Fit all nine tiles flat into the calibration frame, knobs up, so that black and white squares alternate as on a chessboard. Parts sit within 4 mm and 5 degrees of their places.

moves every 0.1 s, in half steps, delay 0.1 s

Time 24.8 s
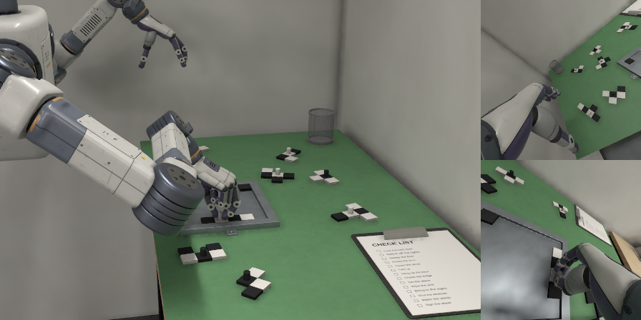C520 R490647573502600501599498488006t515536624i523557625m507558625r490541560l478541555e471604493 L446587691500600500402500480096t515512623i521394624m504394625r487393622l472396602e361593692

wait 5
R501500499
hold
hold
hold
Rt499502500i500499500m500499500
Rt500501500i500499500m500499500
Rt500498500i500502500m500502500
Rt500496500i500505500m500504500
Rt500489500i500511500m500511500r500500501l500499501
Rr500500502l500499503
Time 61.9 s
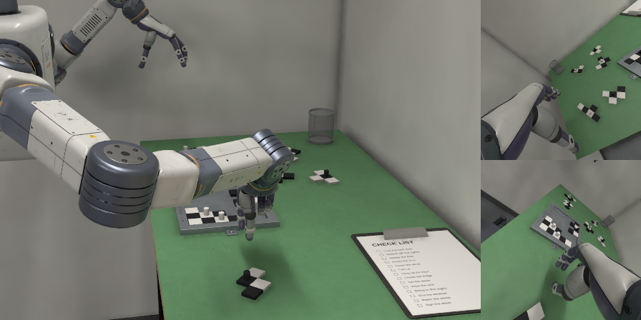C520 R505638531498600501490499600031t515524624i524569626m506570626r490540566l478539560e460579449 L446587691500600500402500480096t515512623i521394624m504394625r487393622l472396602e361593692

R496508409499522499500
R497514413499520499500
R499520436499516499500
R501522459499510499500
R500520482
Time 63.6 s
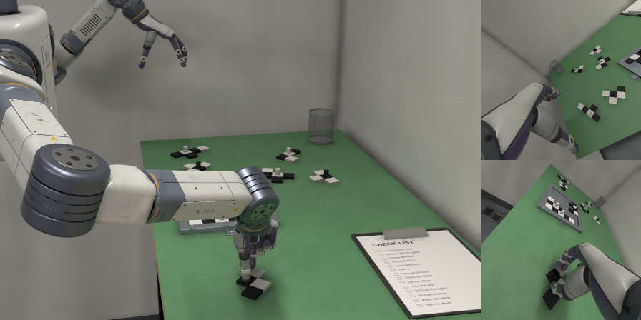C520 R504647510500600500508500600031t515524624i524569626m506570626r490540566l478539560e445576436 L446587691500600500402500480096t515512623i521394624m504394625r487393622l472396602e361593692

R500510500
hold
R500502500
hold
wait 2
Rt500512500i500487500m500487500
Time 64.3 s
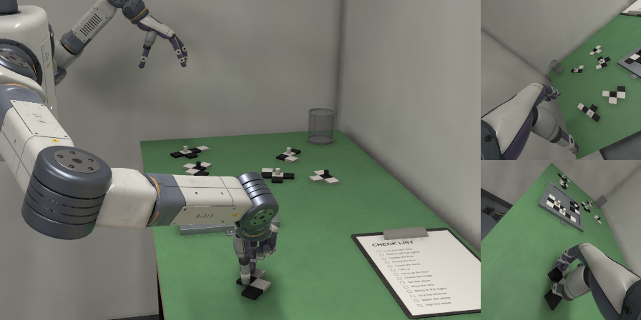C520 R504649510500600500508500600031t515524624i524569626m506570626r490540566l478539560e446577436 L446587691500600500402500480096t515512623i521394624m504394625r487393622l472396602e361593692

hold
Rt500510500i500492499m500493499
Ri500497499m500497499
Rt500501499i500497499m500497499
Rt501503498i499495499m500495499r500501498l501501498
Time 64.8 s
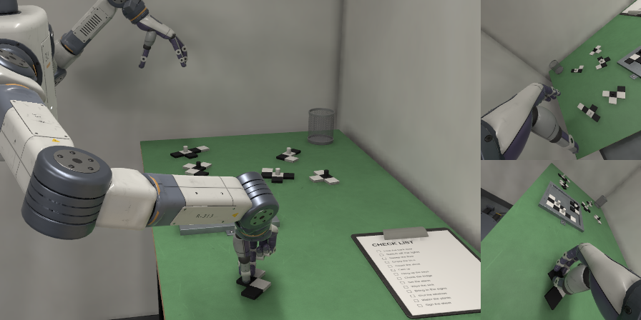C520 R504649510500600500508500600007t515535624i524557625m506558625r490540566l478539560e446577436 L446587691500600500402500480096t515512623i521394624m504394625r487393622l472396602e361593692

Rt501504498i499496499m500497499r500500497
Rt501505499r500500497l501500497
Rt500505499m500498499r500500497l500500498
Ri500498500r500500497l500500498
Rl500500498
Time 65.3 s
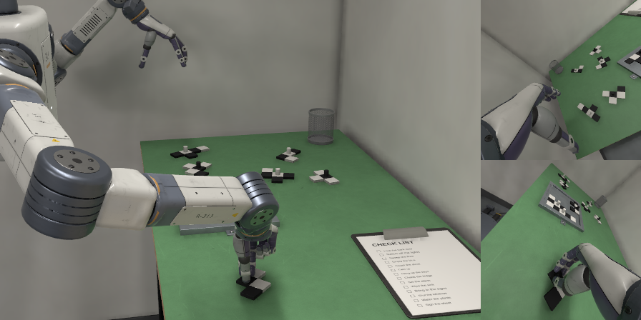C520 R504649510500600500508500600006t515535624i524556625m506556625r490540562l479540556e446577436 L446587691500600500402500480096t515512623i521394624m504394625r487393622l472396602e361593692

R500498500r500501498l500501498
R500492500
R500484500
R500472500
R500464500
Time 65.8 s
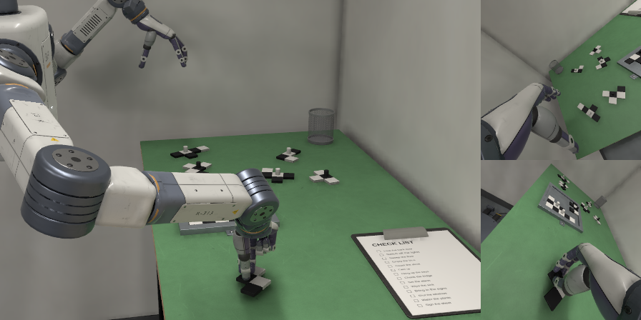C520 R504647510500600500508500600006t515535624i524556626m506556625r490541560l478541554e445576436 L446587691500600500402500480096t515512623i521394624m504394625r487393622l472396602e361593692

R498456504
R494454511500498500500e499482496
R487460533500492500500e512484505
R480470558501486501500e525496515
R473482581501482501500
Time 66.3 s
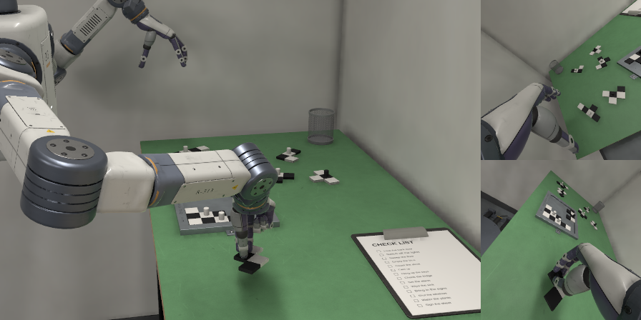C520 R502636516500600500503500600006t515535624i524556626m506556625r490541560l478541554e447573436 L446587691500600500402500480096t515512623i521394624m504394625r487393622l472396602e361593692

R468492588500480500500
R464498592501478499500
R465498590501478499500
R464498592501478499500
R465500593501478499500
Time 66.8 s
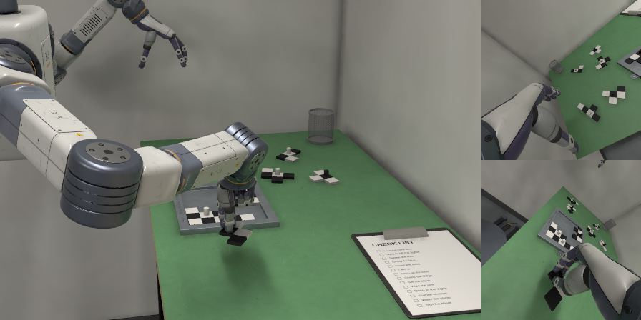C520 R493635539501600501485499599006t515535624i524556626m506556625r490541560l478541554e458578446 L446587691500600500402500480096t515512623i521394624m504394625r487393622l472396602e361593692

R465502590501478499500e548512556
R465500590500478500500e549512563
R465500590500478500500e547514568
R465500590500480500500i499497499r500501499l500500499
R467500592501480499500
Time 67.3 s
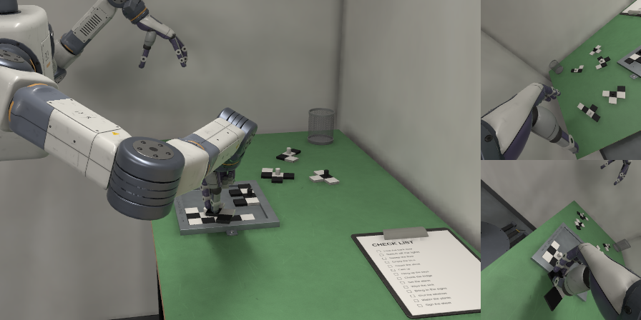C520 R485635562501600501466500594006t515535624i524555626m506556625r490541559l478541554e470582463 L446587691500600500402500480096t515512623i521394624m504394625r487393622l472396602e361593692

R465496593501478499500
R467498592501478499500
R465500593501478499500e532508590
R465502593501478499500
R467500592501480499500
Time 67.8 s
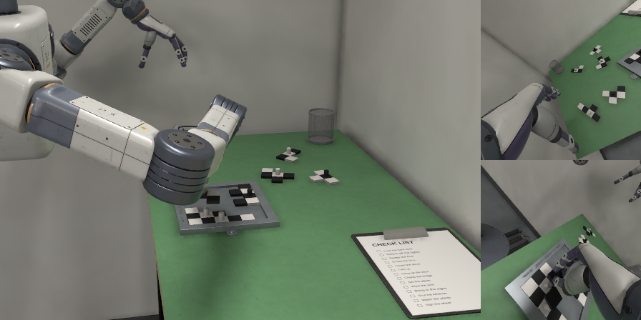C520 R477635583501600502450499587006t515535624i524555626m506556625r490542559l478541553e477585480 L446587691500600500402500480096t515512623i521394624m504394625r487393622l472396602e361593692

R467504592501480499500
R467510586501480499500
R471522572501482499500
R480530553501488499500
R487534528500494500500e495512534
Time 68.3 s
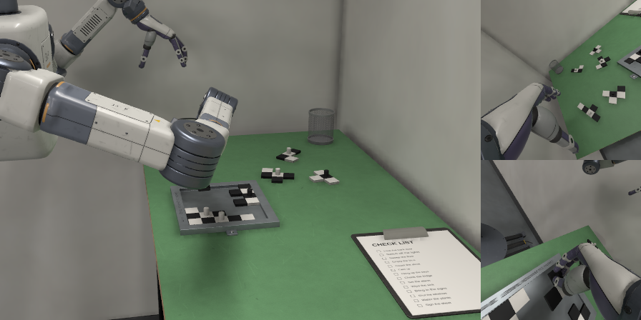C520 R469639605502600503436499577006t515535624i524555626m506556625r490542559l478541553e480589506 L446587692500600500402500480096t515512623i521394624m504394625r487393622l472396602e361593692

R494530508
R500522500
R501516499
R500508500
hold
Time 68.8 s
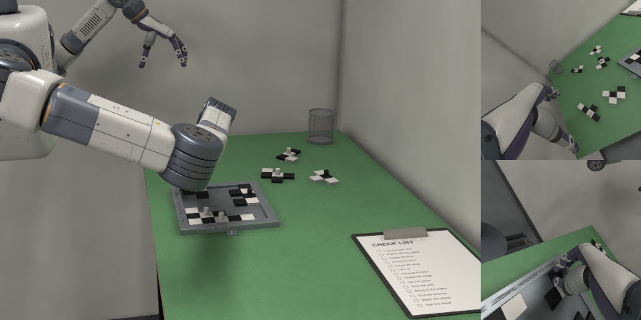C520 R469644606502600502435499576006t515535624i524555626m506556625r490542559l478541553e479590508 L446587691500600500402500480096t515512623i521394624m504394625r487393622l472396602e361593692

hold
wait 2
R500504500
R500510500501500501500
R500514500
R500514500
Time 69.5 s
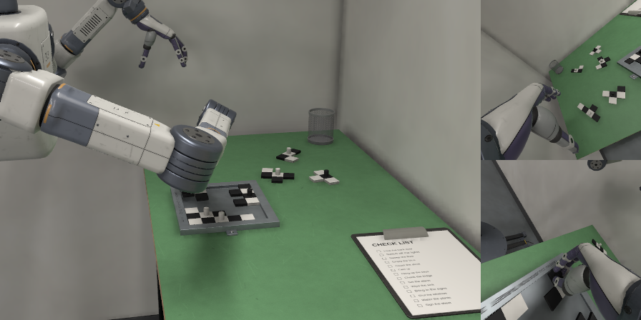C520 R468646606501600503435498576006t515535624i524555626m506556625r490542559l478541553e479591508 L446587691500600500402500480096t515512623i521394624m504394625r487393622l472396602e361593692

R499510501
R497506503
R497504503
hold
R497502500
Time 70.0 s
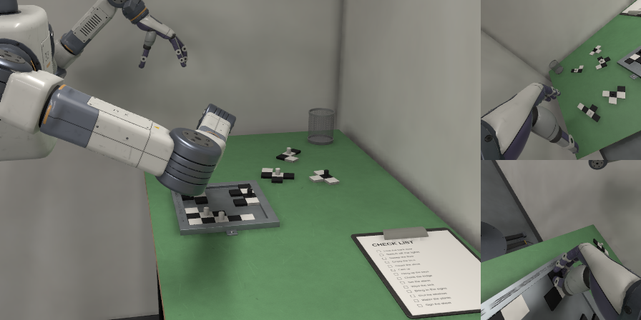C520 R468648606501600503435498576006t515535624i523555625m506556625r490542559l478541553e478593508 L446587691500600500402500480096t515512623i521394624m504394625r487393622l472396602e361593692

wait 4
Rt500502500i500499500m500499500
Rt501500500i500501500m500500501
Rt500498500i500502500m500502500
Rt500496500i500504500m500504500
Rt500489500i500513500m500512499r500500502l500500501
Rt500491500i501515500m500512500l500500502
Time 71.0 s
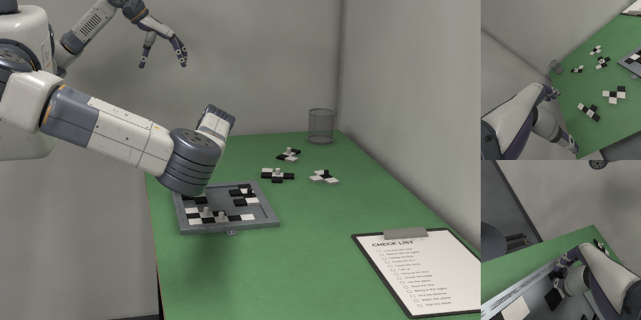C520 R468648606501600503435498576016t515529624i523560625m506562625r490542559l478541554e478593508 L446587691500600500402500480096t515512623i521394624m504394625r487393622l472396602e361593692

Rt500495500i500513500m500508500
Ri500508499m500502500r500500502l500500502
Ri500501500
Ri500497500r500500502l500500502
Rr500500502
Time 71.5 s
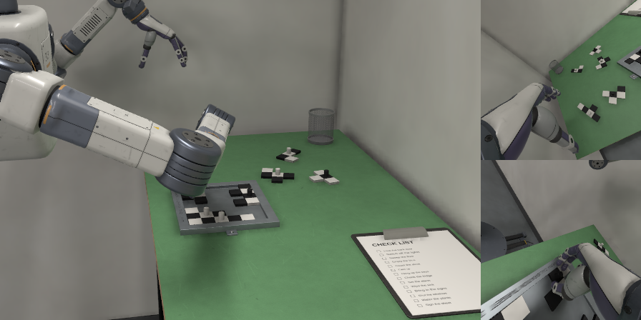C520 R468648606501600503435498576031t515524624i524572625m506569625r490542562l478540557e478593508 L446587691500600500402500480096t515512623i521394624m504394625r487393622l472396602e361593692

Rl500500502
Rr500500502
Rr500499501
Rr500498502l501499501
hold
Rl501499501 Lr500502500
Li501500500m501500500r500520501l501508504
Li502500500r501551487l503537506
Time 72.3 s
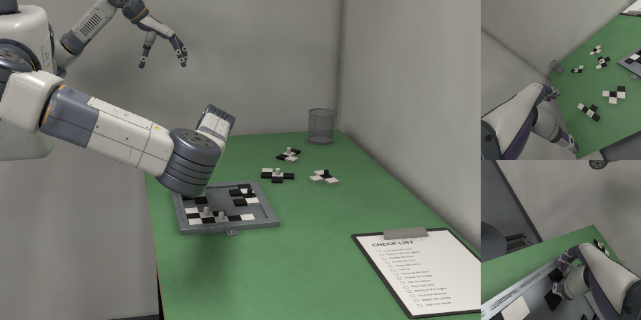C520 R468648606501600503435498576030t515524624i524570625m506569625r490540566l479539560e478593508 L446587691500600500402500480096t515512623i521394624m504394625r487400622l472398603e361593692

Li502500500m502500500r502561457l507561486
Lr502540448l506552460
Ll504524456
Lr501501488l500503475
Lr500500498l500500492
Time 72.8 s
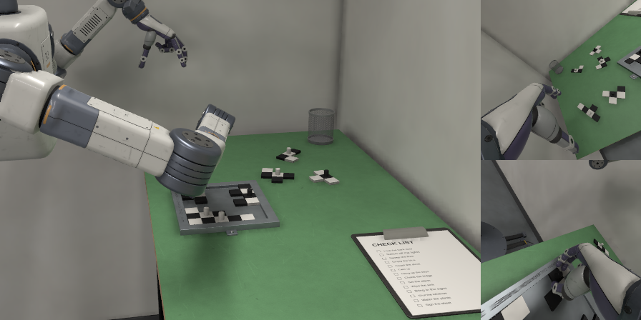C520 R468648606501600503435498576030t515524624i524570625m506569625r490540566l479539560e478593508 L446587691500600500402500480096t515512623i523394624m506394625r490460570l479461564e361593692

L500502500t500495501i500507501m500506500r500500497l500500495
R500492500 L500506500t500488501i500515501m500512500
R500484500 L501514499500498500500t500487501i501514501m500512500
R500472500 L504522499500494500500t500487500i501511500m500512500r500500499
R500466500 L507530499500492500500t500488500i500511500m500512500
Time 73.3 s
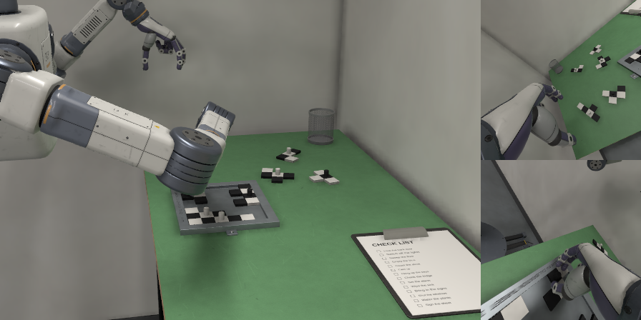C520 R468646606501600503436498576030t515524624i524570625m506569625r490540566l479539560e478592508 L446589691500600500402500479076t515499624i524410626m506406625r490460567l478461560e360594692

R500458500 L511538501500488500500t500487500i500510500m500512500
R501456499 L513544499500484500500t500488500i500511500m500512500
R501452499e510472496 L516546499500482500500t500489500i500512500m500512500
R503454492500504500500e511470488 L516544499500482500500t500490500i500506500m500511500
R513460472500512500500 L516544499500480500500t500498500i500505500m500505500
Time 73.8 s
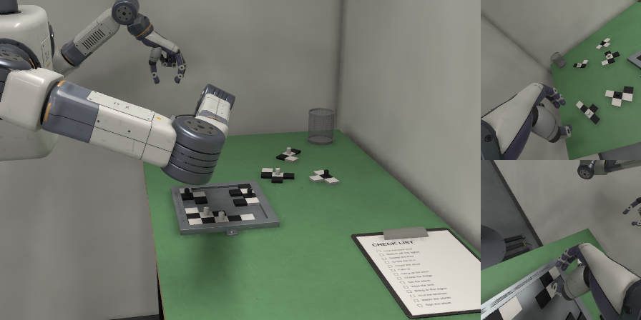C520 R468634606501600503436498577030t515524624i524570625m506569625r490540566l479539560e481586506 L449600691500600500406500466036t515480624i524428626m506428625r490460566l478461559e359598689

R524470452499522501500 L514544498500480500500t500497500m500503500
R532480437500530503500 L516544497501480499500i500503499
R533488430501534501500 L516544497501482499500t501489498i499506498m500506498r500499498l501499499
R534496427500536500500 L514544498500482500500t500497499i500502499m500502499r500499500l501499500
R535500428499536501500 L514544501500482500500t500501500i500498500m500499500
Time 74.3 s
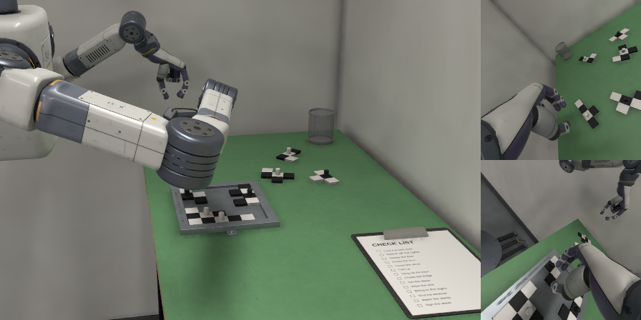C520 R474629592501600503454498589030t515524624i524570625m506569625r490540566l479539560e480583492 L453610691500600500412500452024t516473624i523434624m506433624r490460565l479461559e358600688

R536500427499536501500e479486417 L514546501500482500500i500497501r500500501l500500501
R538502426499536501500e476484419 L516546499500482500500i500498501
R537502424499536501500e472486421 L514544498500484500500
R537502424499536501500e467490425 L513544499500484500500
R536500427500536500500e464488427 L513546499500484500500
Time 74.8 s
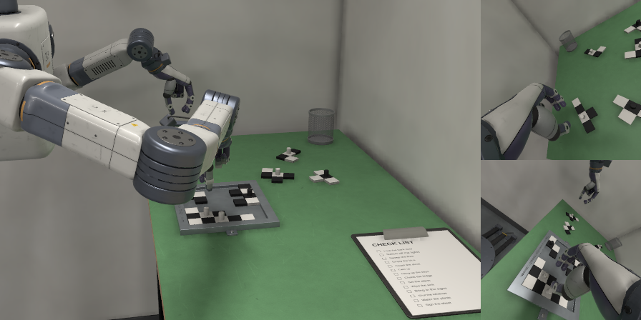C520 R483629573501600502485498599030t515524624i524570625m506569625r490540566l479539560e475580471 L456621691500600499420500439030t515476624i524431625m506431625r490459566l479461560e360603686

R536500427500534500500e463486431 L511546501500486500500
R536500427499534501500 L510546499501488499500
R535500425499536501500 L510546499501490499500
R535500425499536501500 L507546499500490500500
R535500425500536500500 L506546500500492500500e502512490
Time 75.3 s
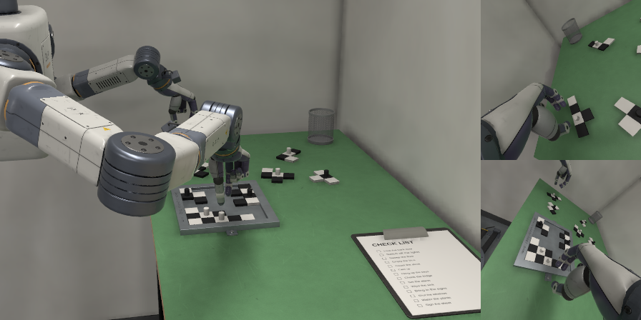C520 R492629555501600501516499599030t515524624i524570625m506569625r490540566l479539560e465577454 L459633691500600500428500431030t515476624i524431625m506431625r490459566l479461560e361608683

R536500427500536500500 L504540499501494501500
R536500427499536501500 L503534500
R536500427499536501500 L500522500
R536500430499534501500 L500514500
R532500437497530500500 L500508500
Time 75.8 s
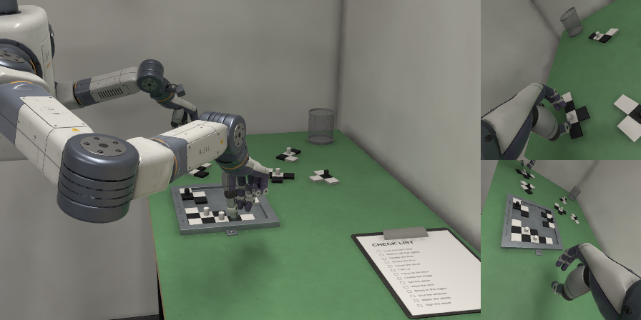C520 R501629536500600501546499589030t515524624i524570625m506569625r490540566l479539560e454574442 L460641691499600500430500428030t515476624i524431625m506431625r490459566l479461560e361611681

R525500450499524501500
R517500466500518500500
R512500478500512500500
R506500489
hold
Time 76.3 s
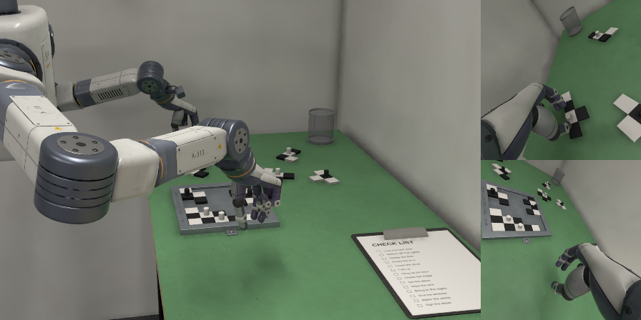C520 R506629526500600500560500580030t515524624i524570625m506569625r490540566l479539560e449572437 L460642690500600500430500428030t515476624i524431625m506431625r490459566l479461560e361611681

hold
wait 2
L500508500
L499516501
L499524501
L501526501
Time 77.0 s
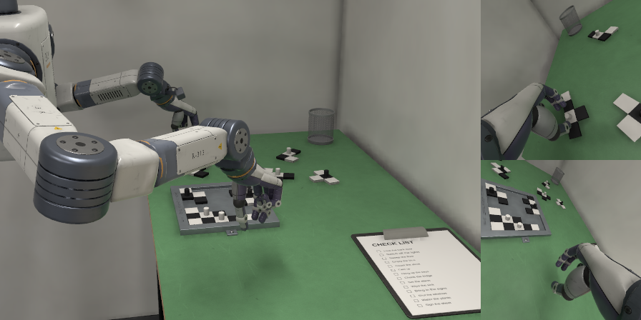C520 R507629526500600500560500580030t515524624i524570625m506569625r490540566l479539560e449572437 L460643691499600500430500428030t515476624i524431625m506431625r490459566l479461560e361612680

L503524500
L500520500
L500512500
L500506500
hold
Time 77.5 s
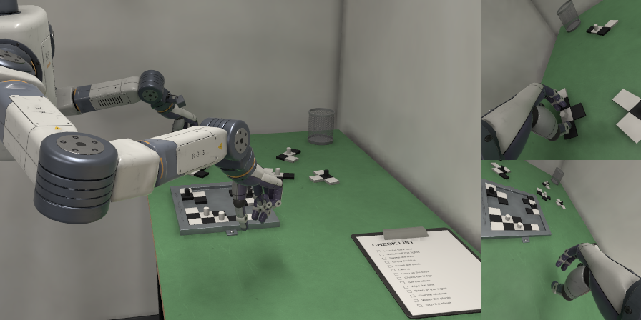C520 R507629526500600500560500580030t515524624i524570625m506569625r490540566l479539560e449572437 L460649691499600500430500428030t515476624i524431625m506431625r490459566l479461560e360613679

hold
Lt500495500i500506500m500505500
Lt500489500i500512500m500511500
Lt500489500i500511500m500511500
Lt500497499i500502499m500501499r500500499
Lt500494499i499503499m500502499r500500497l500500497
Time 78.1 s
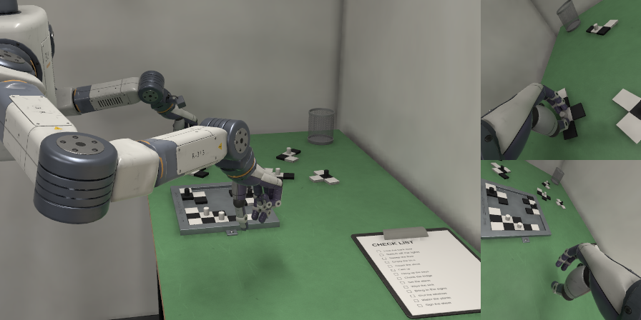C520 R506629526500600500560500580030t515524624i524570625m506569625r490540566l479539560e449572437 L460649691500600500430500428009t515466624i524442626m506441625r490459566l479461560e360613679

Lm500502499
Lt500495499i500503500r500500497l501500497
Lr500500497l501499498
Lt500496499i500503499m500502500r500500497l501499498
Lr500500497l500500498
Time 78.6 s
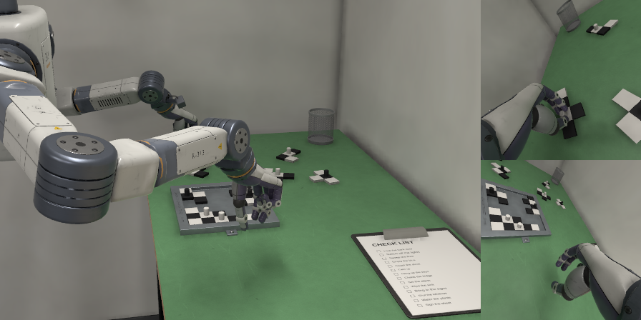C520 R506629526500600500560500580030t515524624i524570625m506569625r490540566l479539560e449572437 L460649691500600500430500428006t515463624i524443625m506441624r490460562l479460556e360613679

Ll500500498
Lm500503499r500499498l500499498
hold
Lt501495499
L500496500
L500490500
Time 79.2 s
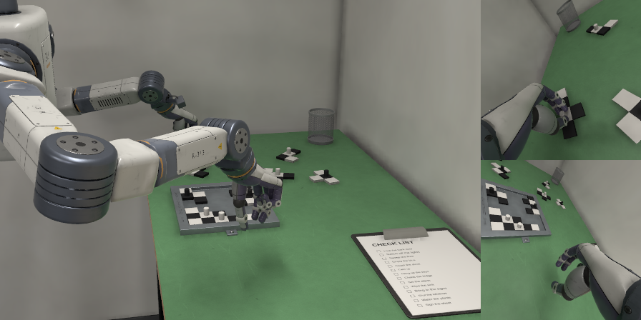C520 R506629526500600500560500580030t515524624i524570625m506569625r490540566l479539560e449572437 L460649691499600500430500428006t516463624i524443625m506442625r490459559l479459553e360613679

L500480500
L501470501
L501462499
L502458496
L507458481500502500500
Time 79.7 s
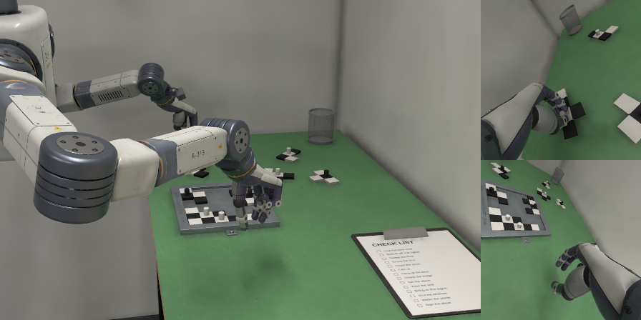C520 R506629526500600500560500580030t515524624i524570625m506569625r490540566l479539560e449572437 L460642691500600500430500428006t516463624i524443625m506442625r490459559l479459553e361612680

L514464458500506500500
L519476434500512500500
L523488420500514500500
L524494413500514500500
L525496411499514499500
